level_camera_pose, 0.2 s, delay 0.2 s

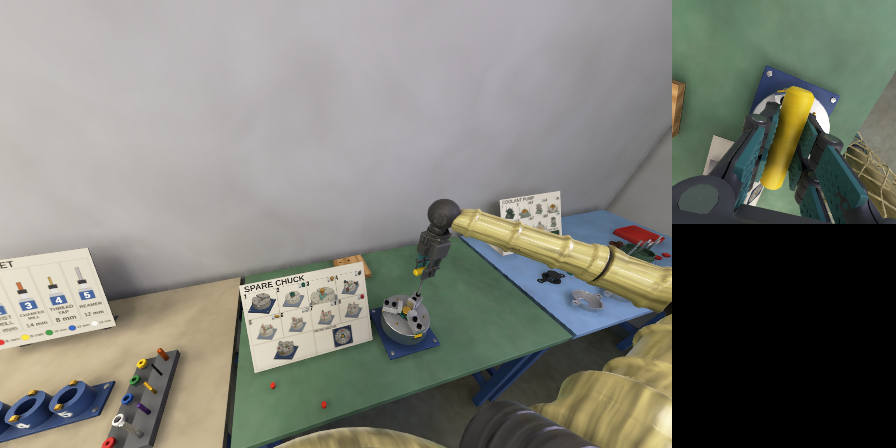R 309 574 551, -1 100 -1, 35 0 -94, 20. Base. Camera 833, 0 57 82, 100 0 0
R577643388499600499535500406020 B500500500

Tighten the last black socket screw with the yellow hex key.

R577643388499600500466500406000
